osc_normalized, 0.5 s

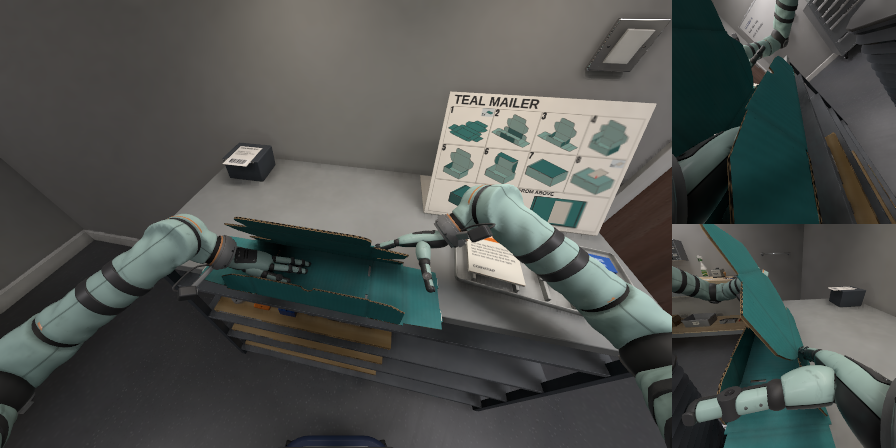R 438 -121 884, -61 33 -72, 59 80 -14, 81, tips 68 -22 80, 21 122 80, 3 128 86. L 472 145 818, 5 -15 -99, -18 97 -15, 25, tips 46 -88 62, 22 -121 81, 4 -129 85. Base. Head 0 31. Camera 210 0 1267, 70 0 -71, 0 -100 0

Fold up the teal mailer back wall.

[0.181, -0.040, 0.040, 0.230, 0.257, -0.152, -1.00, 0.000, 0.000, 0.000, 0.009, -0.008, 0.017, -0.004, 0.017, -0.019, 0.000, 0.000, 0.000, 0.000, 0.000, 0.000, 0.75, 0.000, 0.000, 0.000, 0.000, 0.000, 0.000, 0.001, 0.005, -0.001, 0.000, 0.000, 0.000, 0.000, 0.000]
